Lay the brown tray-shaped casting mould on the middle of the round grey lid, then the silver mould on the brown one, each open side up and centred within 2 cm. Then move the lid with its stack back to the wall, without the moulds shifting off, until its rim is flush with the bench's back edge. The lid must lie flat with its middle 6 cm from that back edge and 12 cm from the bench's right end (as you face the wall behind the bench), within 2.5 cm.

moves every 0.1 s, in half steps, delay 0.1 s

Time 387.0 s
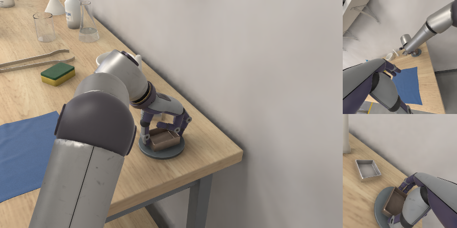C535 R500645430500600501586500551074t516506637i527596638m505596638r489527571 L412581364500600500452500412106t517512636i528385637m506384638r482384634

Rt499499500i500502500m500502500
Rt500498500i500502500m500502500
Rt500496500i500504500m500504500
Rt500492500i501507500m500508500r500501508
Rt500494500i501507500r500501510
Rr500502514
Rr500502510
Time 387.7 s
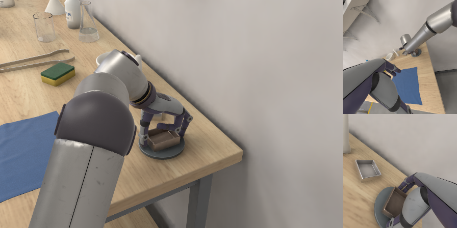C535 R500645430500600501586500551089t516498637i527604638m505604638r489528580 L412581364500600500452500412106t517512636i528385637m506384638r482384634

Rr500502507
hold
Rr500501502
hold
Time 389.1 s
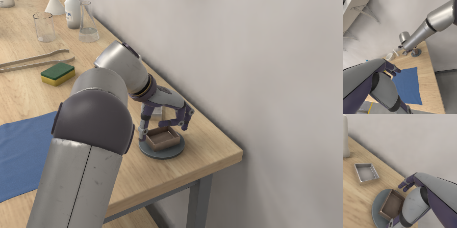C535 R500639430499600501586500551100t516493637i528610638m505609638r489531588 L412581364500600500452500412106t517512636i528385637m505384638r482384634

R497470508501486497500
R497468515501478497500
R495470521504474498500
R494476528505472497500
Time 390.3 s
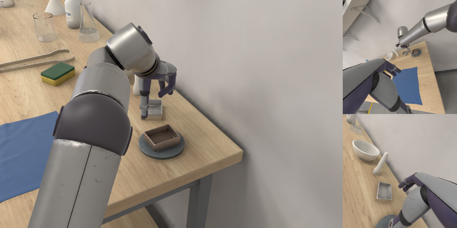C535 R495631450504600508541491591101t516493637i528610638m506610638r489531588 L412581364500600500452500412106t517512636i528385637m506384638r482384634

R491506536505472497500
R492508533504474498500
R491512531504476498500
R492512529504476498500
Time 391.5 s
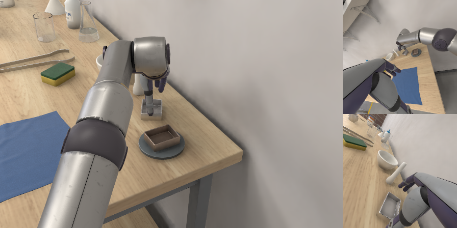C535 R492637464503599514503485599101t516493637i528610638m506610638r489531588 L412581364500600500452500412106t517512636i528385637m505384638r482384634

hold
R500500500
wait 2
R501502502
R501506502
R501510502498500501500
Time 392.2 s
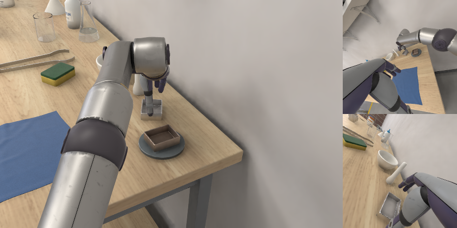C535 R492638464503599515503485599101t516493637i528610638m506610638r489531588 L412581364500600500452500412106t517512636i528385637m505384638r482384634

R501510502
R499512503497500499500
R500512500
R501512502
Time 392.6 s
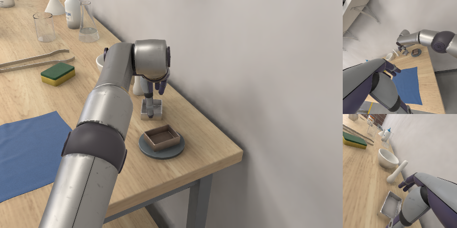C535 R492640464503599513503487599101t516493637i528610638m505610638r489531588 L412581364500600500452500412106t517512636i528385637m506384638r482384634

R501510502498500501500
R499512503
R500512500
R502510499497500499500
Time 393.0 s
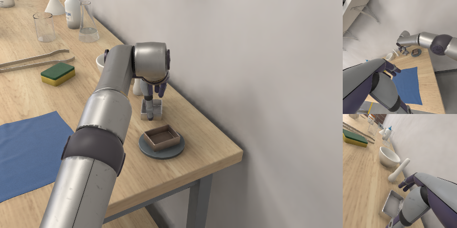C535 R492643464503599512503488599101t516493637i528610638m505610638r489531588 L412581364500600500452500412106t517512636i528385637m505384638r482384634

R500510500
R497512499
R500510500498500501500
R498512501
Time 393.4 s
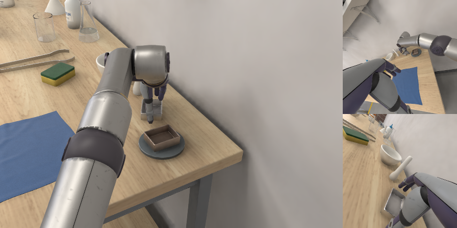C535 R492645464503599511503489599101t516493637i528610638m505610638r489531588 L412581364500600500452500412106t517512636i528385637m506384638r482384634

R498512501
R503506501499500498500
R501506502
hold
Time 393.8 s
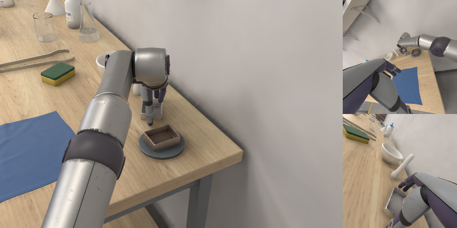C535 R492647465503599510503490599101t516493637i528610638m505610638r489531588 L412581364500600500452500412106t517512636i528385637m505384638r482384634

R500500500
hold
hold
Rt500501500m500499500
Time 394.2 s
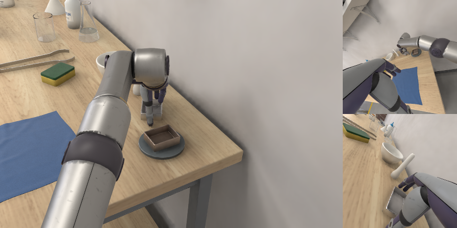C535 R492647465503599510503490599101t516493637i528610638m506610638r489531588 L412581364500600500452500412106t517512636i528385637m505384638r482384634

R499502498498500501500t500506501i500498500m500497500r500499498
Rt500504500i500496500m500495500r500500501
R497502499t500503500m500495500
Rt500502499i500496500m500495500r500501501
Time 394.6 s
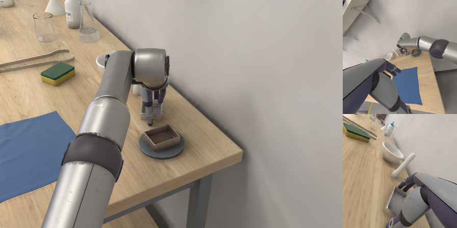C535 R492648464503600509503491600092t516498637i528606638m505605638r489530588 L412581364500600500452500412106t517512636i528385637m505384638r482384634

Rt500502500i500496500
R500502500t500501500i500499500m500500499
Rt500504501i500499500m500497500r500499499
Rt500501500m500498500r500499500
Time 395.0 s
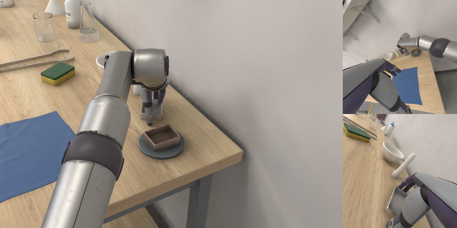C535 R491648464503600509503491600086t517501638i527604638m506602638r489531588 L412581364500600500452500412106t517512636i528385637m506384638r482384634

Rt500506499i499493499m500492500
Rt500508499i499490499m500499500
Rt500509500i499489500m500501500r500501500
Rt500501500i500501500m500499500r500500499
Rt500505501i500500501m500494500r500499496
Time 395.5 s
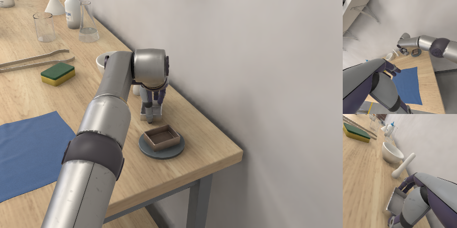C535 R491648464503600509503491600075t517507637i527596638m506600638r489531588 L412581364500600500452500412106t517512636i528385637m505384638r482384634

Rt501511500i500496500m500490499r500498495
Rt501512500r500499495
R500500500t501515499i499492500m500490499r500499495
Ri499492500m500490499r500499495
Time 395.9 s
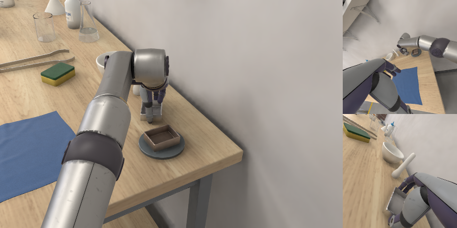C535 R491648464503600509503491600071t517509637i527596638m506596638r489529583 L412581364500600500452500412106t517512636i528385637m506384638r482384634

Rt500515499m500489499r500499495
Rm500490499r500499495
Rr500499495
Rr500499495
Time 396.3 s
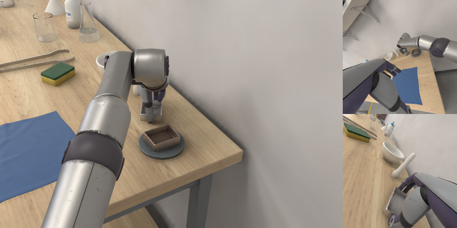C535 R491648464503600509503491600071t517509637i527595638m505596638r489528577 L412581364500600500452500412106t517512636i528385637m506384638r482384634

hold
R502498499r500500496
R501494497
R501488497
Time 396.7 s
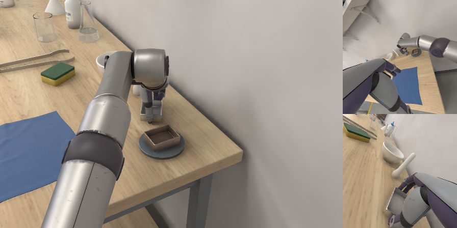C535 R492648464503600509503491600071t517509637i527595638m505596638r489527571 L412581364500600500452500412106t517512636i528385637m506384638r482384634

R500480496500500500500
R500476496
R501470493
R501468493
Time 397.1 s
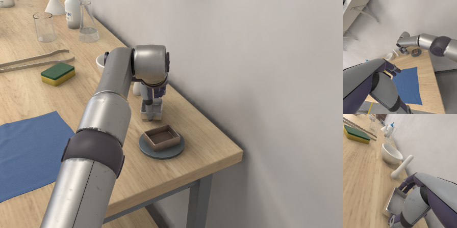C535 R492644463503600508503491600070t517508637i526595638m505596638r489527570 L412581364500600500452500412106t517512636i528385637m506384638r482384634

R500464491
R497466490500496500500
R501462484500490500500
R504464478500486500500
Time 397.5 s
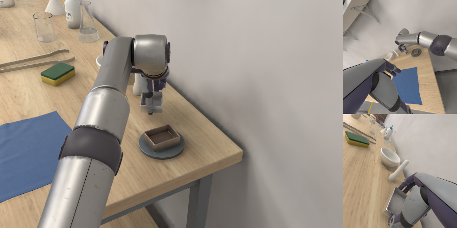C535 R492636460503600509499491600070t517508637i526595638m505596638r489527570 L412581364500600500452500412106t517512636i528385637m506384638r482384634

R507468470500482500500
R509476461500480500500
R511486456498478501500
R514490452498478501500
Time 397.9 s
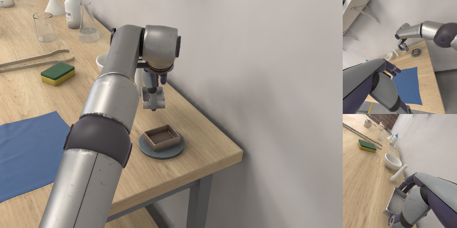C535 R494630452502600509484492598070t517508637i526595638m506596638r489527570 L412581364500600500452500412106t517512636i528385637m505384638r482384634

R514494452500480500500
R514494452500480500500
R516498456500480500500
R512500458499480503500
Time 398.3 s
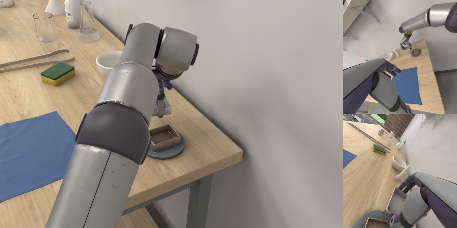C535 R496630444501600509471491595070t517508637i526595638m506596638r489527570 L412581364500600500452500412106t517512636i528385637m506384638r482384634

R510498459499480503500
R512502462498482501500
R510508468500484500500
R510512470500486500500
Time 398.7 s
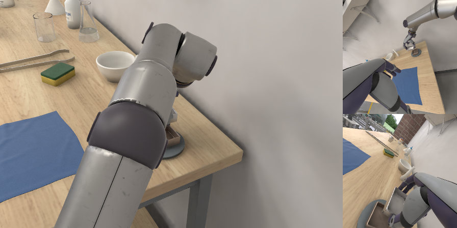C535 R499630435499600509458491590070t517508637i526595638m505596638r489527570 L411581364500600500452500412106t517512636i528385637m506384638r482384634

R508514476498490501500
R506514481
R503514487500498500500
R501512493
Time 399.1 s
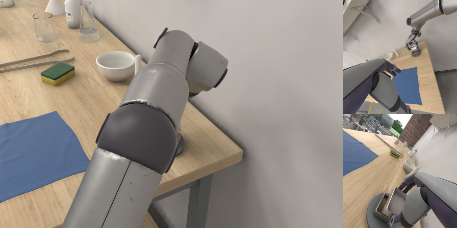C535 R500634430498600509452491587070t517508637i526595638m506596638r489527570 L411581364500600500452500412106t517512636i528385637m505384638r482384634

R501512497
R498508501
hold
hold
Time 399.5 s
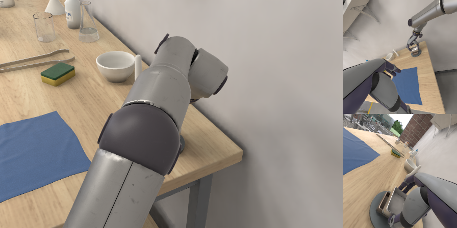C535 R500636430498600509452491587070t517508637i526595638m505596638r489527570 L412581364500600500452500412106t517512636i528385637m505384638r482384634

hold
R500500500
hold
R500504500
R498506501
R498508501
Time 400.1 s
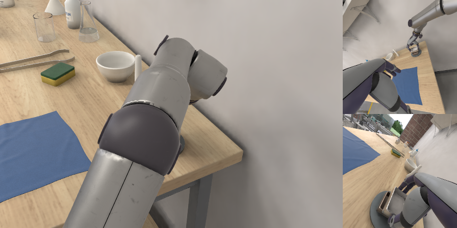C535 R500637430498600509452491587070t517508637i526595638m505596638r489527570 L412581364500600500452500412106t517512636i528385637m506384638r482384634

R498508501
R500508500
R500506500
R500504500
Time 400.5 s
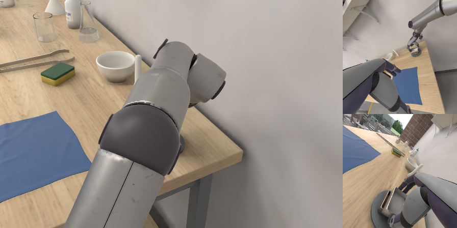C535 R500639430498600509452491587070t517508637i526595638m505596638r489527570 L412581364500600500452500412106t517512636i528385637m506384638r482384634

R500504500
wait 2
R500498500
hold
Rt499516499i500493500r500501500
hold
R500500500t499509500i500496500m500494500
Rt500502500i500499500m500499500r500499500
Rt501499500i500501500m500501500
Rt501499500i500502500m500502500
Rt500498500i500502500m500502500
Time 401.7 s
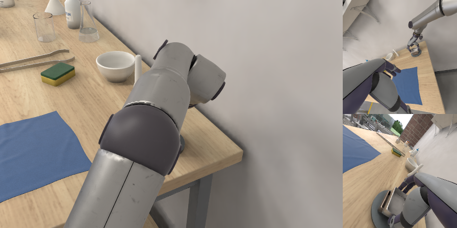C535 R500639430498600509452491587075t517506637i527597638m506598638r489527570 L412581364500600500452500412106t517512636i528385637m505384638r482384634

Rt500498500i500503500m500503500
Rt500493500i501507500m500507500r500501506
Rt500493500r500501510
Rr500503512
Ri500502500r500502510
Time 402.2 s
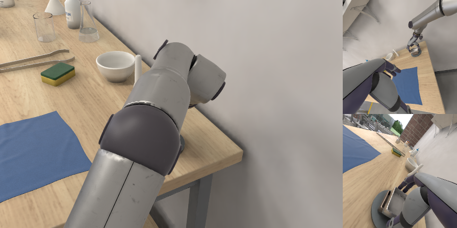C535 R500639430498600509452491587088t517499637i527604638m505604638r489528579 L412581364500600500452500412106t517512636i528385637m505384638r482384634

Rr500502508
hold
Rr500501503
hold
hold
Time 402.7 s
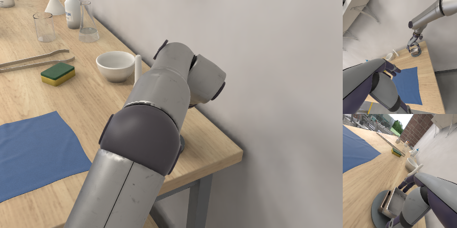C535 R500639430498600509452491587090t516498637i527605638m505605638r489531588 L412581364500600500452500412106t517512636i528385637m506384638r482384634

R500502500
R499502498t500499500i500501500m500501500
R499498498
R499492498t500498500i500502500m500502500
R498488501t500498500m500502500
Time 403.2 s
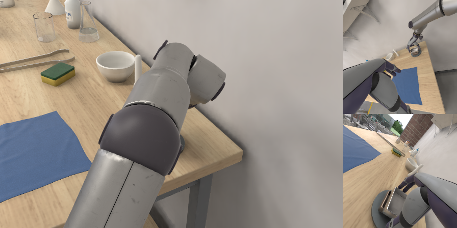C535 R500639430498600509452491587092t516497637i528606638m505606638r489531588 L412581364500600500452500412106t517512636i528385637m505384638r482384634

R498486501t500497500i500503500m500503500
R496484500m500503500
R495480498t500497500i500503500m500503500
R491478496500504500500t500497500i500502500m500503500
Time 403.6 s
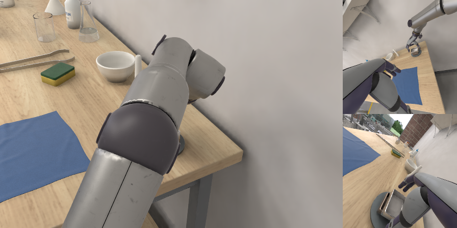C535 R499635430498600509452491587100t516493637i528610638m505609638r489531588 L412581364500600500452500412106t517512636i528385637m506384638r482384634

R487476493498510501500t500497500i500503500m500503500
R483476489498516501500t500497500i500503500m500504500
R480480488498522501500
R477482485498528501500t500497499i500503499m500504500
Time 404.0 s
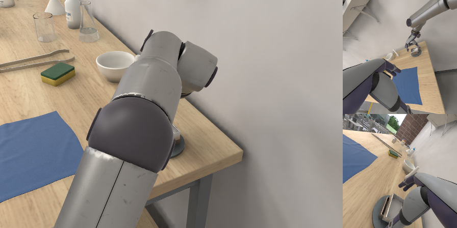C535 R495630427499600508465492593106t516490636i528613638m505613638r489531588 L412581364500600500452500412106t517512636i528385637m505384638r482384634

R474484484498532501500
R473486482498534501500
R471490483496536502500
R469494482496536502500
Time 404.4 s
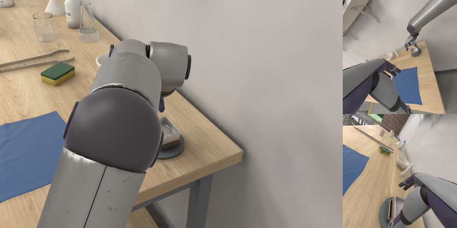C535 R489627423499600506491494599106t516488636i528615637m505616638r489531588 L412581364500600500452500412106t517512636i528385637m506384638r482384634

R466496482498534501500
R465498480498534501500
R465502480496536502500
R465504480496536502500
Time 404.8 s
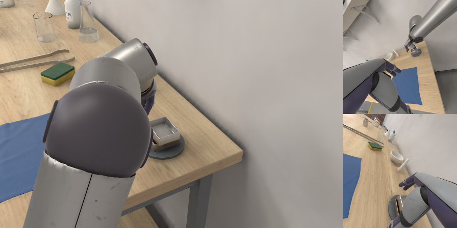C535 R482627419500600504513496599106t516488636i528615637m505616638r489531588 L412581364500600500452500412106t517512636i528385637m505384638r482384634

R467508479498536501500
R469512480499534503500
R471516483499534503500
R472520485496536502500
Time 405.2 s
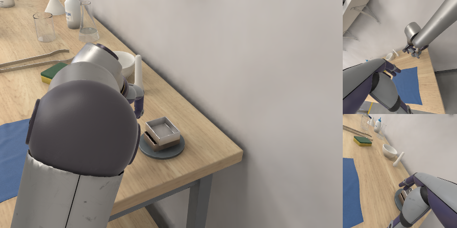C535 R475630415499600503539498592106t516488636i528615637m506616638r489531588 L412581364500600500452500412106t517512636i528385637m506384638r482384634

R475522486496536502500
R478528489496534502500
R482530491498534501500
R486530494496536502500
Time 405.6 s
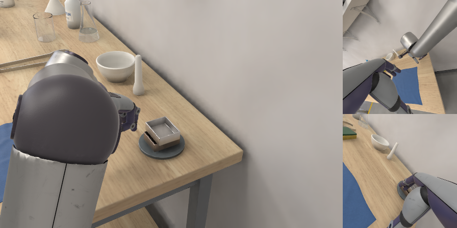C535 R470636412499600501565500576106t516488636i528615637m506616638r489531588 L412581364500600500452500412106t517512636i528385637m505384638r482384634

R491528496496534502500
R495528498496530502500
R495526498498528501500
R497524499498524501500
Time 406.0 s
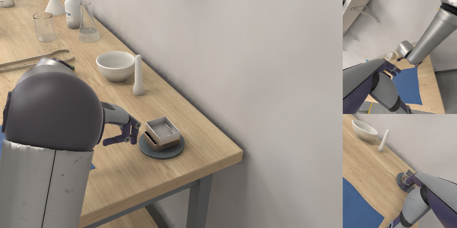C535 R469641411497600500579503561106t516488636i528615637m506616638r489531588 L412581364500600500452500412106t517512636i528385637m505384638r482384634

R500520500498518501500
R500518500497512499500
R497516499499508498500
R498512501500504500500
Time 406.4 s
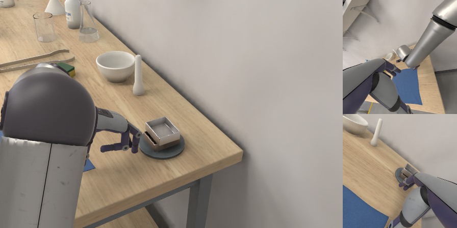C535 R469646411497600499585503552106t516488636i528615637m505616638r489531588 L412581364500600500452500412106t517512636i528385637m506384638r482384634

R500510500
R502508499
hold
R500502500
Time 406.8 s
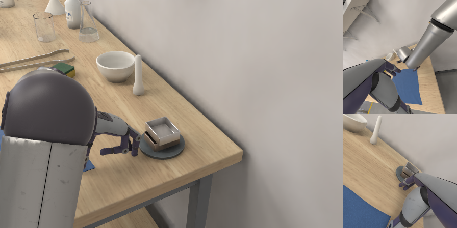C535 R469647411497600499585503552106t516488636i528615637m506616638r489531588 L412581364500600500452500412106t517512636i528385637m505384638r482384634

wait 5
R501502502
R502504504
R504504503
R504502503
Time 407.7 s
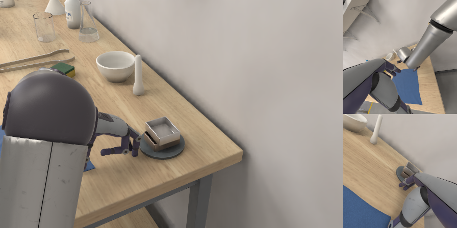C535 R469648411497600499585503552106t516488636i528615637m506616638r489531588 L412581364500600500452500412106t517512636i528385637m506384638r482384634

R505502504
R505502506
R508500507
R510500506
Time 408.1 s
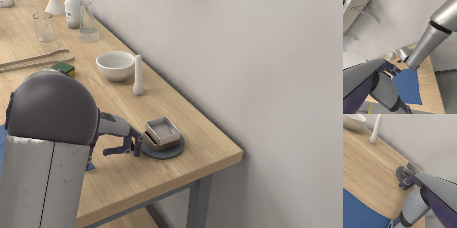C535 R470648413497600499585503552106t516488636i528615637m506616638r489531588 L412581364500600500452500412106t517512636i528385637m505384638r482384634

R510502506
R510502506
R512502505
R512502505
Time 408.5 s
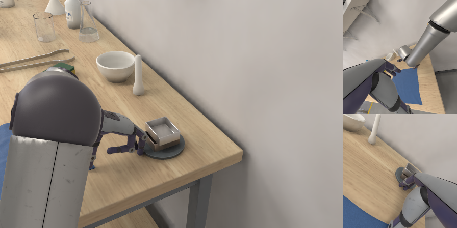C535 R473648414497600499585503552106t516488636i528615637m506614638r489531588 L411581364500600500452500412106t517512636i528385637m506384638r482384634

R510500506
R510500506m500502499
R510500506m500503499
R511500508
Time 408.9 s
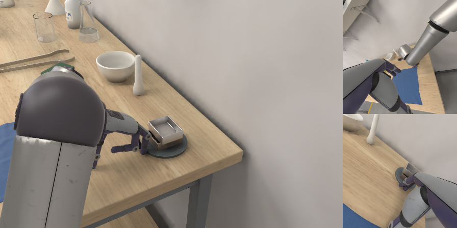C535 R475648415497600499585503552106t516488636i528615637m505614638r489531588 L412581364500600500452500412106t517512636i528385637m506384638r482384634

R511498508
R512498505
R509500504m500504499
R510500506
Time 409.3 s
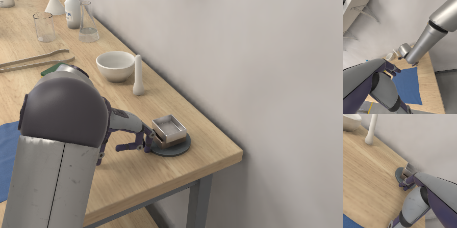C535 R477648416497600499585504552106t516488636i528615637m506615638r489531588 L412581364500600500452500412106t517512636i528385637m505384638r482384634

R510500506
R510500506
R510500506m500503500
R511500508
